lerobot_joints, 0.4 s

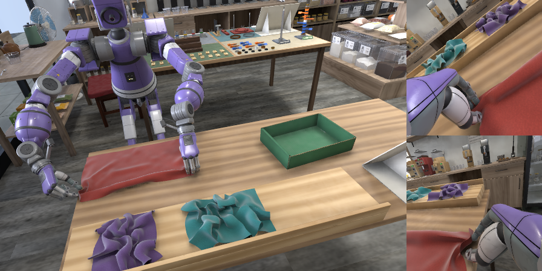R joints 111 27 -138 31 32 36 135, 727 -215 19, 8 70 -71, 100 -6 5, 10, tips 15 29 124, 15 64 125, 7 44 71, -10 40 66. L joints 97 27 -71 55 49 -51 33, 727 199 15, 3 0 -100, -100 1 -3, 14, tips 15 -33 124, 21 -62 125, 4 -62 125, -12 -61 122. Torso joints 383. Base. Camera 1447 140 658, -81 14 -57, 22 97 -7
{"right_j1.pos": 110.5, "right_j2.pos": 26.5, "right_j3.pos": -138.0, "right_j4.pos": 31.3, "right_j5.pos": 32.2, "right_j6.pos": 36.4, "right_j7.pos": 134.9, "right_grip.pos": 10, "right_thumb_x.pos": 14.8, "right_thumb_y.pos": 29.2, "right_thumb_z.pos": 124.0, "right_index_x.pos": 15.0, "right_index_y.pos": 64.2, "right_index_z.pos": 125.4, "right_middle_x.pos": 6.6, "right_middle_y.pos": 43.7, "right_middle_z.pos": 70.6, "right_ring_x.pos": -9.8, "right_ring_y.pos": 40.4, "right_ring_z.pos": 65.7, "left_j1.pos": 97.2, "left_j2.pos": 27.3, "left_j3.pos": -70.9, "left_j4.pos": 54.8, "left_j5.pos": 49.0, "left_j6.pos": -50.6, "left_j7.pos": 32.7, "left_grip.pos": 15, "left_thumb_x.pos": 14.8, "left_thumb_y.pos": -33.1, "left_thumb_z.pos": 123.8, "left_index_x.pos": 20.8, "left_index_y.pos": -62.4, "left_index_z.pos": 125.2, "left_middle_x.pos": 3.9, "left_middle_y.pos": -61.9, "left_middle_z.pos": 125.2, "left_ring_x.pos": -12.4, "left_ring_y.pos": -61.4, "left_ring_z.pos": 121.5, "t1.pos": 382.8, "forward.pos": 0.0, "left.pos": 0.0, "turn_left.pos": 0.0}

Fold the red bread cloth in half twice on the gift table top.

{"right_j1.pos": 114.3, "right_j2.pos": 28.2, "right_j3.pos": -137.2, "right_j4.pos": 36.4, "right_j5.pos": 22.8, "right_j6.pos": 32.7, "right_j7.pos": 139.2, "right_grip.pos": 21, "right_thumb_x.pos": 14.8, "right_thumb_y.pos": 19.7, "right_thumb_z.pos": 124.0, "right_index_x.pos": 15.1, "right_index_y.pos": 73.9, "right_index_z.pos": 125.4, "right_middle_x.pos": 6.7, "right_middle_y.pos": 43.6, "right_middle_z.pos": 73.6, "right_ring_x.pos": -9.9, "right_ring_y.pos": 39.8, "right_ring_z.pos": 65.9, "left_j1.pos": 97.3, "left_j2.pos": 27.4, "left_j3.pos": -70.9, "left_j4.pos": 55.2, "left_j5.pos": 49.5, "left_j6.pos": -51.3, "left_j7.pos": 32.5, "left_grip.pos": 43, "left_thumb_x.pos": 14.7, "left_thumb_y.pos": -11.1, "left_thumb_z.pos": 123.9, "left_index_x.pos": 20.8, "left_index_y.pos": -71.8, "left_index_z.pos": 125.2, "left_middle_x.pos": 3.9, "left_middle_y.pos": -71.9, "left_middle_z.pos": 125.1, "left_ring_x.pos": -12.4, "left_ring_y.pos": -73.0, "left_ring_z.pos": 121.6, "t1.pos": 381.0, "forward.pos": 0.1, "left.pos": 0.2, "turn_left.pos": 0.0}
